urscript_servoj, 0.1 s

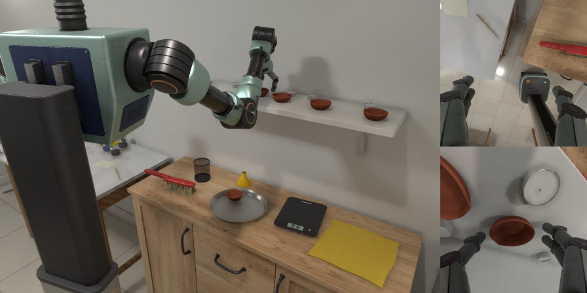R joints 48 15 86 23 -109 -106, 667 -302 489, 42 14 -90, -33 94 0, 95, tips 0 -56 146, 12 55 147, -12 56 147. L joints 15 19 99 20 -114 93, 482 335 273, 0 0 -100, 0 -100 0, 126, tips 0 75 145, 12 -74 147, -12 -74 147. Torso joints 940. Base. Camera -578 -608 834, 84 33 -43, 35 -94 -2
servoj([0.8331, 0.2665, 1.5035, 0.4096, -1.9026, -1.8463]) # right
rq_move(63) # right
set_thumb([0.000, -0.056, 0.146]) # right
set_index([0.012, 0.055, 0.147]) # right
set_middle([-0.012, 0.056, 0.147]) # right
servoj([0.2692, 0.3331, 1.7348, 0.3540, -1.9936, 1.6296]) # left
rq_move(0) # left
set_thumb([0.000, 0.075, 0.145]) # left
set_index([0.012, -0.074, 0.147]) # left
set_middle([-0.012, -0.074, 0.147]) # left
set_torso([0.940])
set_base([0.000, 0.000, 0.0000])

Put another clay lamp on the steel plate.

servoj([0.8294, 0.2668, 1.4988, 0.4094, -1.8943, -1.8490]) # right
set_index([0.012, 0.056, 0.146]) # right
set_base([0.000, 0.000, 0.0002])
